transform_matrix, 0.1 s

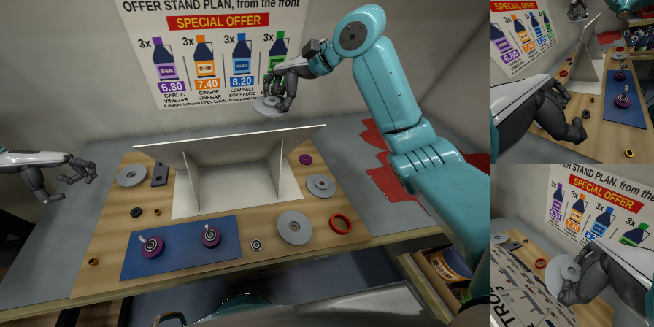R 541 -151 273, -9 37 -92, 96 26 1, 24, tips 17 20 107, 16 73 108, 6 45 63. L 419 340 164, -36 -30 -88, -64 77 0, 26, tips 16 -18 107, 17 -76 107, 6 -44 74. Base. Camera 130 -13 527, 65 -11 -75, -16 -99 0
right matrix: -0.246 0.965 -0.093 0.541 0.889 0.263 0.374 -0.151 0.385 0.009 -0.923 0.273; gripper: 0.024; thumb: 0.017 0.020 0.107; index: 0.016 0.073 0.108; middle: 0.006 0.045 0.063
left matrix: -0.677 -0.642 -0.360 0.419 -0.568 0.767 -0.299 0.340 0.468 0.002 -0.884 0.164; gripper: 0.026; thumb: 0.016 -0.018 0.107; index: 0.017 -0.076 0.107; middle: 0.006 -0.044 0.074
base: 0.000 0.000 0.000

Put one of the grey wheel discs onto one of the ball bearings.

right matrix: -0.281 0.952 -0.117 0.516 0.877 0.305 0.371 -0.120 0.389 0.001 -0.921 0.297; gripper: 0.009; thumb: 0.017 0.026 0.105; index: 0.017 0.065 0.105
left thumb: 0.016 -0.018 0.106
